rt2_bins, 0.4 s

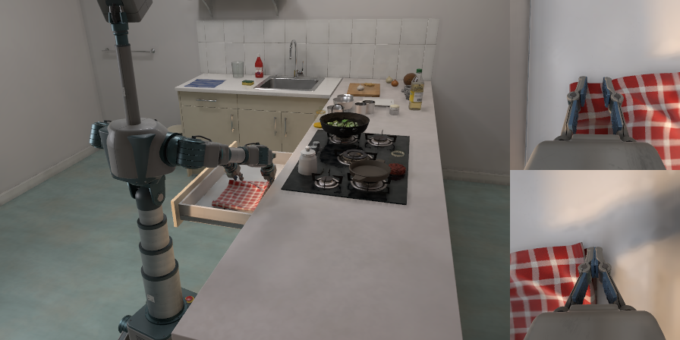R 714 -190 780, 49 9 -87, 18 -98 0, 0. L 672 -1 784, 61 8 -79, 15 -99 1, 26. Base. Camera -1075 -1161 1792, 78 47 -42, 50 -87 -4

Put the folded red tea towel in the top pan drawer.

0 128 128 128 128 128 128 255 131 134 135 128 130 128 154 128 128 128
